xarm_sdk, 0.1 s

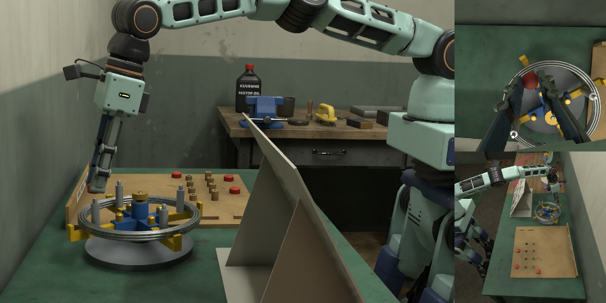R 754 224 1002, 23 7 -97, 28 -96 0, 27. Base. Camera 640 1147 1249, -12 -97 -21, -99 11 4
arm.set_servo_cartesian([754.5, 223.6, 1002.0, -180.0, -14.0, 16.4])
arm.set_gripper_position(163)
base.move(0.0, 0.0, 0.0)

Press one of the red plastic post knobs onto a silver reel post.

arm.set_servo_cartesian([754.4, 223.7, 996.5, -180.0, -14.0, 16.4])
arm.set_gripper_position(89)
base.move(-0.2, -0.1, 0.0)
